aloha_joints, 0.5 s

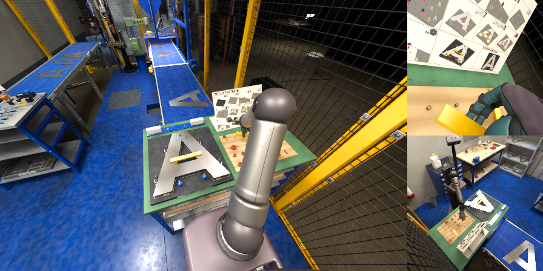R joints 34 40 5 95 116 -16 -114, 553 -324 105, -5 -9 -99, 75 -66 2, 20, tips 15 28 124, 25 63 126, 7 64 125, -10 43 56, -22 41 51. Torso joints 727. Base. Camera 19 128 764, 66 -20 -72, -29 -96 0
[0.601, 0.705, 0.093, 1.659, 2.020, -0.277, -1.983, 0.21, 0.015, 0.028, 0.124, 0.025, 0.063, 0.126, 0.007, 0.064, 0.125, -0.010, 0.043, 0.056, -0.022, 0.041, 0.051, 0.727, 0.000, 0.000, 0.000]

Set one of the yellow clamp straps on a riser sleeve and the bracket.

[0.438, 0.480, 0.059, 1.863, 2.056, -0.539, -1.650, 0.05, 0.019, 0.056, 0.114, 0.022, 0.049, 0.121, 0.006, 0.051, 0.120, -0.011, 0.043, 0.056, -0.021, 0.041, 0.051, 0.727, 0.000, 0.000, 0.000]
